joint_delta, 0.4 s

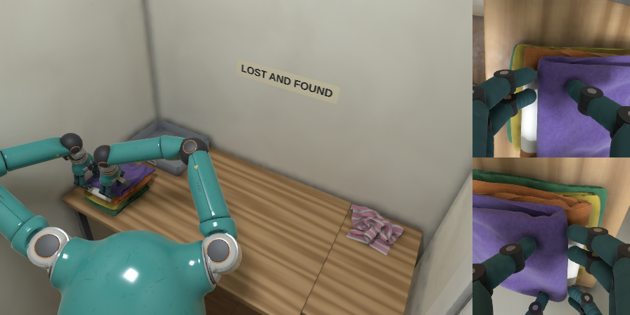R joints 149 19 -93 83 99 -71 -61, 481 186 904, 33 11 -94, -87 43 -25, 29, tips 0 -24 146, 12 23 147, -12 23 146. L joints 147 92 -108 116 -84 72 28, 526 288 902, 28 0 -96, 87 -42 26, 29, tips 0 23 145, 12 -23 147, -12 -22 146. Torso joints 329. Base. Camera -528 -243 1885, 78 -2 -63, 0 -100 4

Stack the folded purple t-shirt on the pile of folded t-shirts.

R488493491505484511510499t500500500i500500500m500500500 L484500490506485476502499t500500500i500500500m500500500 B500500500
